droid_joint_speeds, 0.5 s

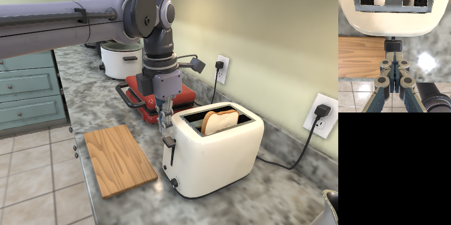R joints 11 0 89 -4 84 35, 401 -94 207, 9 -10 -99, -71 -71 0, 0. Camera 29 -194 470, 84 21 -50, 28 -96 6

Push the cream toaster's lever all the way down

[0.00, 0.04, 0.19, 0.00, 0.00, 0.00, 1.00]
